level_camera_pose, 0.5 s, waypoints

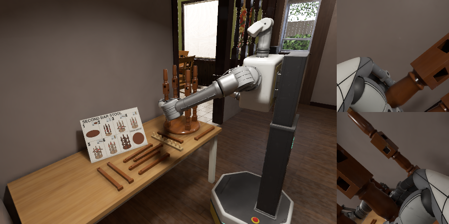R 207 551 1621, -43 9 -90, -90 -6 43, 27, tips 15 28 133, 24 72 135, 7 71 135, -12 74 131. L -34 545 1540, 39 6 92, 92 2 -39, 19, tips 15 -31 134, 25 -66 135, 6 -66 135, -11 -74 131. Base. Camera 1411, -2 39 92, 100 4 0
R552638655457509410410494543027t500500500i500500500m500500500r500500500 L491636635539506592592502461019t500500500i500500500m500500500r500500500 B500500500

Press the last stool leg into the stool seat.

R549637662474509404403495525012t501527491i499485495m499495498r500496499 L493636628522506597598502478004t496474491i498513495m500505498r500507498
